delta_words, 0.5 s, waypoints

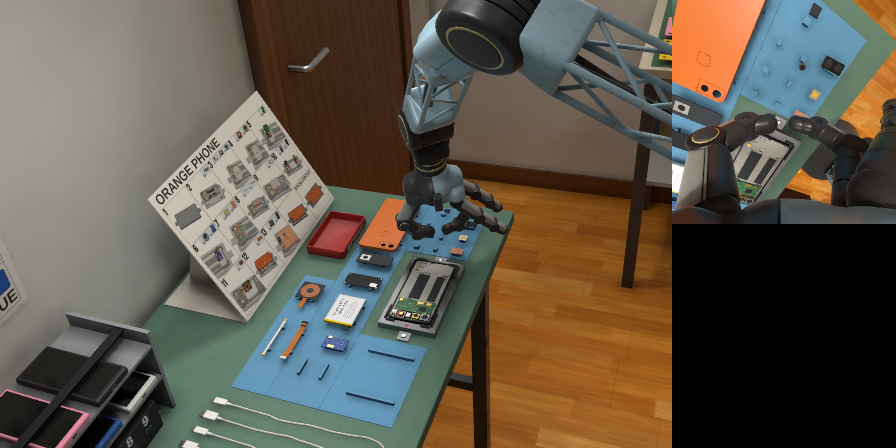R 89 984 1290, 6 99 14, 100 -7 6, 12, tips 0 -20 158, 30 124 157, 0 15 160, -30 121 160. Camera 1034, -7 59 81, 99 12 0

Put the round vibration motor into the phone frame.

R right 22 down 18 away 64 tipaway 6 cw 27 close 2t500503500i500501500m500500499r500505496
